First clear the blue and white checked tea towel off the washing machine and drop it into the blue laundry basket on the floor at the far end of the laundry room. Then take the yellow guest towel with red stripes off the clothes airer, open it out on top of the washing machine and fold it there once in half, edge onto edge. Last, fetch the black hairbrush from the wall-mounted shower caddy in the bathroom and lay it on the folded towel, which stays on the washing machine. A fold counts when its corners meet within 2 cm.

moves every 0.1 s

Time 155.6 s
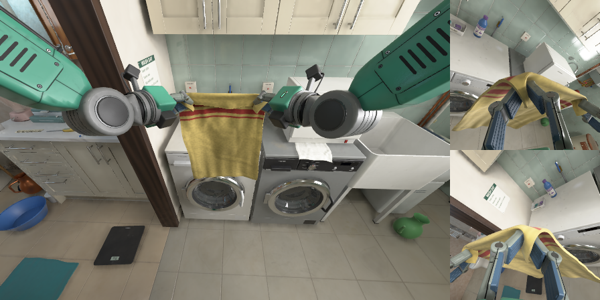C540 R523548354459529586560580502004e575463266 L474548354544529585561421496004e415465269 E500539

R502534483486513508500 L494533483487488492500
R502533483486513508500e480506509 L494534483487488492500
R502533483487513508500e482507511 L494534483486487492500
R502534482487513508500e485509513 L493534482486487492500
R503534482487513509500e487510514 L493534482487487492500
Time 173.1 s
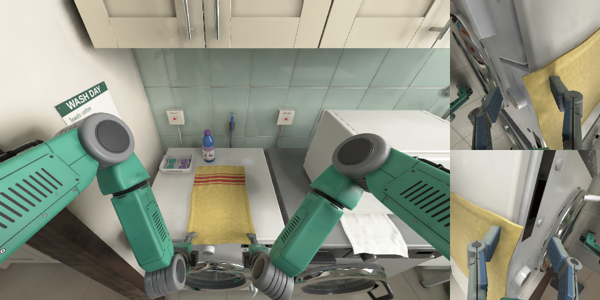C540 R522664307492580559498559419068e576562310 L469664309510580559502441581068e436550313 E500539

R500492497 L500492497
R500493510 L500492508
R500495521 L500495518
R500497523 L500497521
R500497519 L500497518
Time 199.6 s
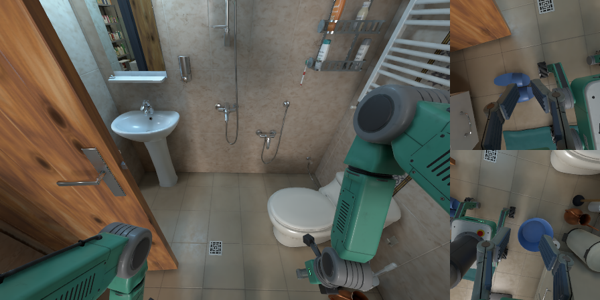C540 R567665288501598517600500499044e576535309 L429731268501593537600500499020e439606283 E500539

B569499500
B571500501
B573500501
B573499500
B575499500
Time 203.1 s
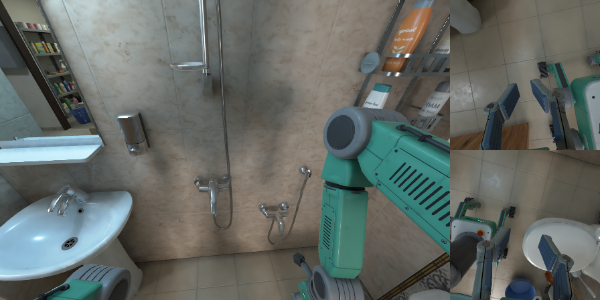C531 R557669296498598517599500514044e562539322 L424735256495593537599500515020e431610276 E491529

E399393
E408403
E436433
hold
hold
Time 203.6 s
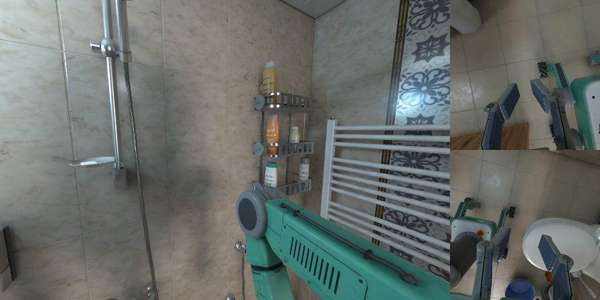C508 R527678314492598515587500550044e522548339 L418744226481593532586500550020e417620247 E469506

hold
hold
hold
hold
R506492507500499499500
R512484517501498498500
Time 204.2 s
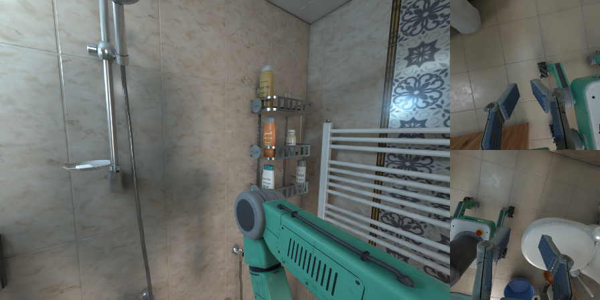C507 R528677316492599515586499552044e522547340 L418744226481593532586500551020e417620247 E469506

R518476526502497497500
R523471532502497496500
R524468536502496495500
R525467537502496495500
R525467538502496495500
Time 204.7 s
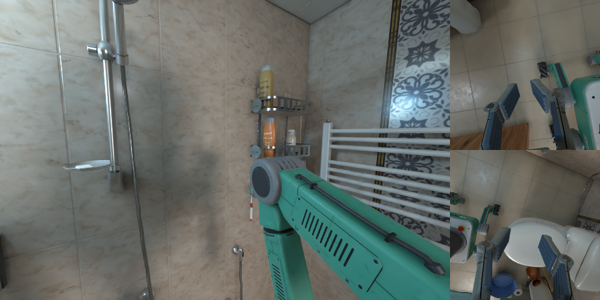C507 R539663332498598518582492556044e531527339 L418744226481593532586500551020e417620247 E469506

R525467537502496495500
R525466536502496494500
R525465534502495494500
R524463532503495495500
R523462531503495495500
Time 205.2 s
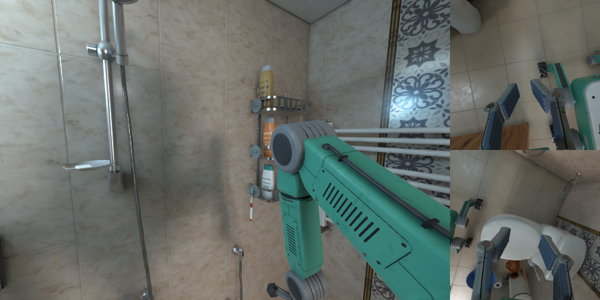C507 R553643353506597522575482563044e540508333 L418744226481593532586500551020e417620246 E469506

R522460528503494495500
R521459526503493494500
R521456525503493494500
R520455523503493495500
R520454520503492495500
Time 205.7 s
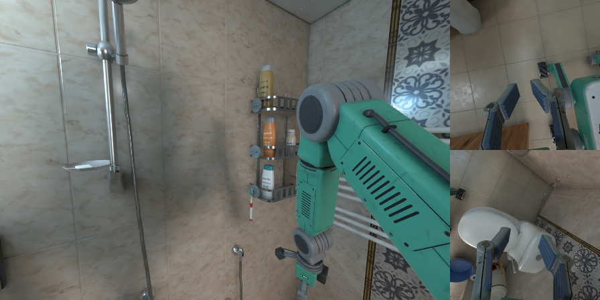C507 R565621367511596527564472571044e549492322 L418744226481593532586500551020e417620246 E469506

R520453518503492494500
R519451517503492494500
R517450515503491495500
R517449514503491495500
R518448513503491495500
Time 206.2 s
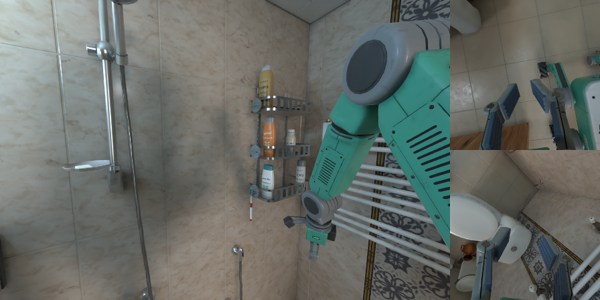C507 R575595376515593534549463579044e560478307 L418744226481593532586500551020e416620246 E469506

R518447513503490494500
R517448513503490494500
R517448513503490495500
R517448512503491495500e519492476
R518448510503491495500e497492479
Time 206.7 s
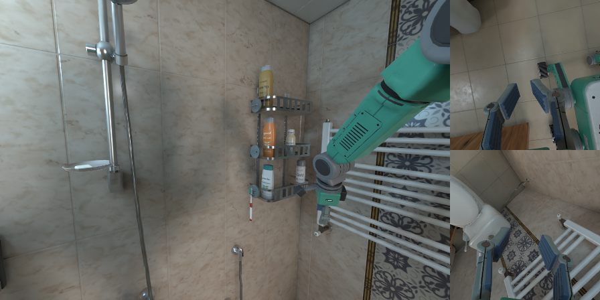C507 R584568383517589542530455584044e572471292 L418744226481593532586500551020e416620247 E469506

R516447508503491494500e478492483
R513446507503490494500e472493485
R513447504503490494500e474495487
R514447501502491494500e477497488
R515446498502491493500e480498490
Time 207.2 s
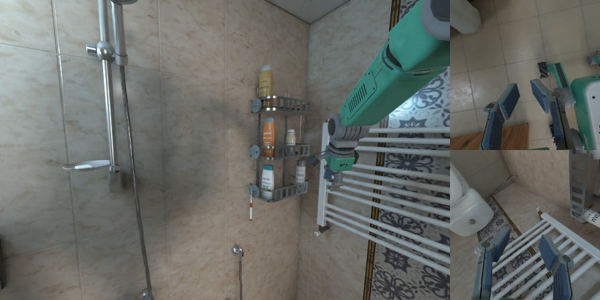C507 R593541386518586548510449586044e561468282 L418744226481593532586500551020e416620247 E469506

R514447496502491493500e482499491
R513447494502491493500e484499492
R511448492501491494500e485500493
R511447489501491493500e487500494
R511447487501492493500e489500494
